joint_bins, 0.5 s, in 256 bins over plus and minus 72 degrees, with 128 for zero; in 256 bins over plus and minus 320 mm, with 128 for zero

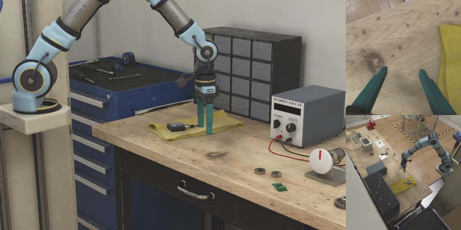R joints 38 33 1 107 -1 40 -13, 570 -439 967, 0 0 -100, 41 91 0, 66. Torso joints 723. Camera -634 -1681 1501, 63 73 -28, 76 -65 -1

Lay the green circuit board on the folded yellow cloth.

149 142 127 100 129 141 110 209 128
